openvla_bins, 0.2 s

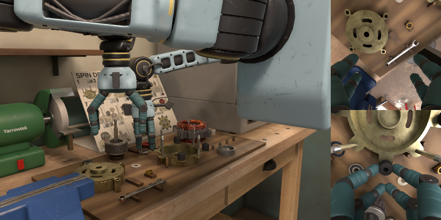R -59 101 864, 6 98 17, 14 16 -98, 17, tips 19 -16 130, 19 16 131, -19 5 131, -19 -7 130. L -104 37 660, 1 98 18, 99 -3 11, 87, tips 18 52 131, 19 -51 131, -19 -51 131, -19 51 131. Base. Camera 318, 0 -98 -18

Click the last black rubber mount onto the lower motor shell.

128 132 129 128 128 128 3 128 128 128 128 128 128 128 128 128 128 128 128 128 128 128 128 128 128 199 128 128 128 128 128 128 128 128 128 128 128 128 128 128 128
